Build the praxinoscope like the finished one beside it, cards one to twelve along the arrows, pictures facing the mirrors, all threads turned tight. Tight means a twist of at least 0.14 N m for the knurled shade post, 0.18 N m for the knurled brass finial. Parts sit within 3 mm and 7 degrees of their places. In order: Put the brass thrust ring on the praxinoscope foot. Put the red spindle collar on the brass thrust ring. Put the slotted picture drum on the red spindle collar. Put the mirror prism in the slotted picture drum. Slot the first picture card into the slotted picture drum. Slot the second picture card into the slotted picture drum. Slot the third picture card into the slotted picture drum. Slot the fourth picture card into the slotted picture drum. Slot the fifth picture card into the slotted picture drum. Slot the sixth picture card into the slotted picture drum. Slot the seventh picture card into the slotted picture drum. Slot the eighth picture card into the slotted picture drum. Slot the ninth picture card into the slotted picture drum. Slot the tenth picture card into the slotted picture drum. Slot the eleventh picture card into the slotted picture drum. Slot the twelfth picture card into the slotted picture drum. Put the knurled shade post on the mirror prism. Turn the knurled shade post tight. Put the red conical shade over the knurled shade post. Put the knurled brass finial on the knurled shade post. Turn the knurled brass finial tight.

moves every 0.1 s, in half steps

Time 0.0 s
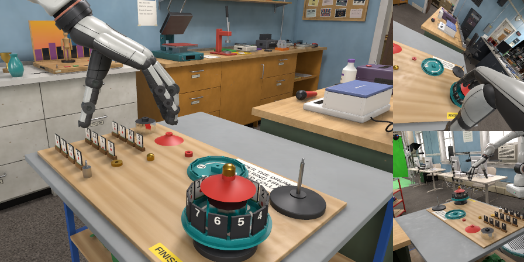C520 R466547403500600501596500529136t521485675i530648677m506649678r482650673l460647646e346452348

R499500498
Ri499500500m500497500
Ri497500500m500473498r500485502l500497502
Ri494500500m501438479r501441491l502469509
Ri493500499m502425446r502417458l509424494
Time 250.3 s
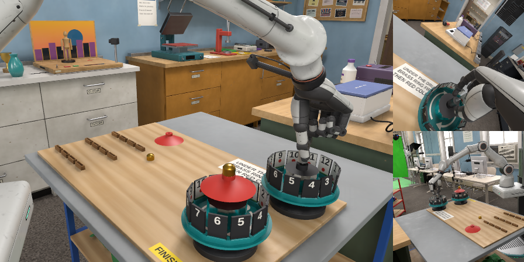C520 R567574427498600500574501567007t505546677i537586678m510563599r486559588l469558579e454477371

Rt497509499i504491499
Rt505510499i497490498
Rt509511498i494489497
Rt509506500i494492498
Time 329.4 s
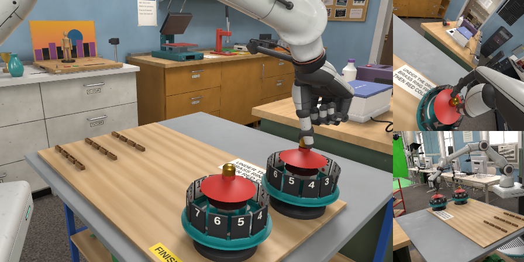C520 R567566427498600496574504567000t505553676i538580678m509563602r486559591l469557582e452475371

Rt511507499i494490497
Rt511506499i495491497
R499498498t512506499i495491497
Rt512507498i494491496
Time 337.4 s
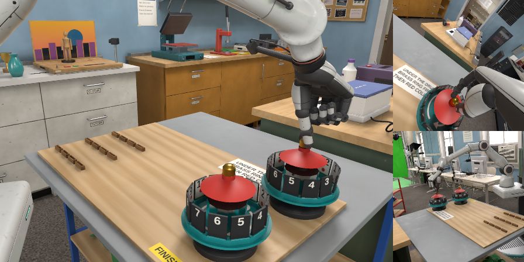C520 R567566427499600496574503567000t507552676i537581679m509563602r486559591l469557582e452475371

Rt512506498i494491496
Rt512507498i493491496
Rt513508497i493490496
Rt513510497i493489496
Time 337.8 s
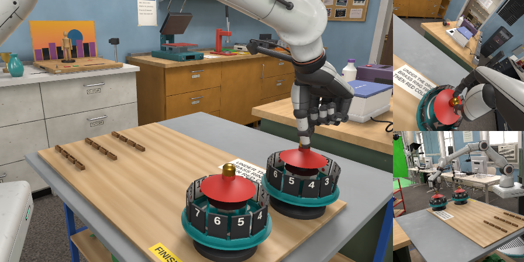C520 R567566427499600496574503567005t513548676i530585679m509563602r486559591l469557582e452475371

Rt513511496i494488495
Rt511512496i495488495
Rt509513496i498487496
Rt503497500i499502500
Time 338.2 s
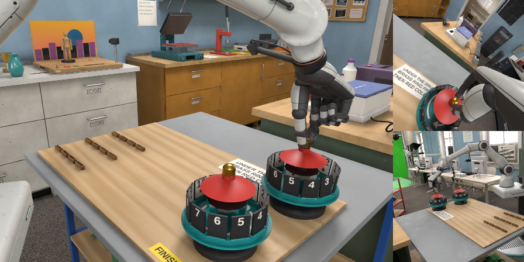C520 R567566427499600496574504567008t521546676i522587679m509563602r486559591l469557582e452475371

Rt501494500i500505500
Rt499495500i501504500
Rt493498500i507502500
Rt486503500i513497500
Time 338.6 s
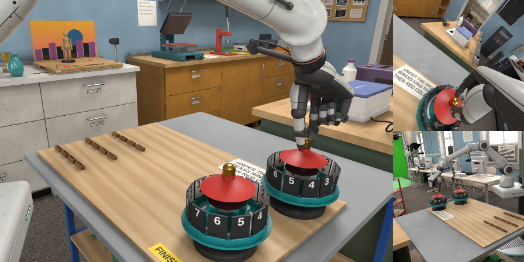C520 R567566427499600496574503567015t517541676i527591679m509563602r486559591l469557582e452475371

Rt483507500i515493500
Rt488509500i511491500
Rt498510500i503491499
Rt507512499i496489497
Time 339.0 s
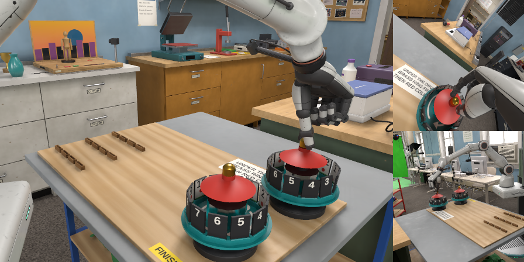C520 R567566427499600496574503567000t504552677i540581679m509563602r486559591l469557582e452475371

Rt510513498i493487496
Rt511507499i494490497
Ri495491497
Rt512506498i495491496
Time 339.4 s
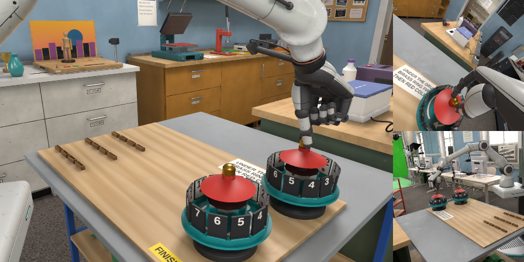C520 R567566427499600496574503567000t508551677i536581679m509563602r486559591l469557582e452475371

Rt512507498i494491496
Rt512508497i492490496
Rt512509497i492490496
Rt512511496i494488495
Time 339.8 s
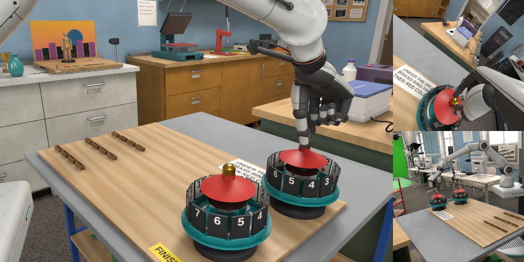C520 R567566427499600496574503567007t516546677i528586679m509563602r486559591l469557582e452475371

Rt511512496i495488496
Rt509513496
Rt503498500i497501500
Rt501495500i499504500
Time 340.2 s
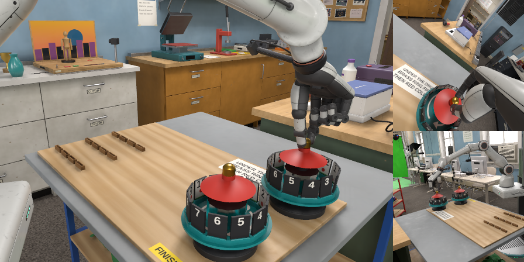C520 R567566427499600496574503567010t522544677i522588679m509563602r486559591l469557582e452475371

Rt500495500i500504500
Rt495497500i504503500
Rt488501500i511499500
Rt484506500i516495500
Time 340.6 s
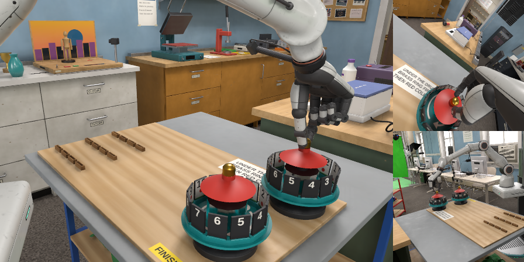C520 R567566427499600496574503567014t513542677i530590679m509563602r486559591l469557582e452475371

Rt486508500i514492500
Rt494509499i506492499
Rt503511499i498489498
Rt509513498i493487496
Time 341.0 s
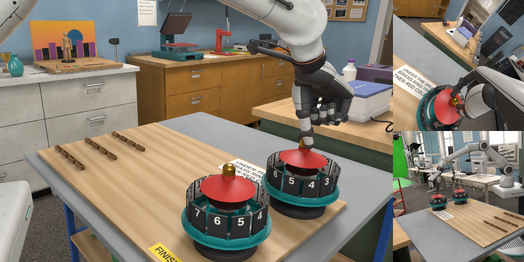C520 R567566427499600496574503567000t505553676i539580678m509563602r486559591l469557582e452475371

Rt511508500
Ri495491497
Rt511506499i495491497
Rt512507498i494491496
